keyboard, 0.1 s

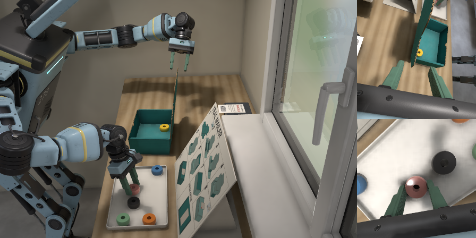R -179 853 989, 24 97 -10, -40 0 -92, 42. L -14 631 1514, -16 78 -61, -99 -15 6, 50. Base. Camera 876, -1 51 86, 100 2 0

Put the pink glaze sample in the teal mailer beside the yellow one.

R> d1 r17 w4 x8
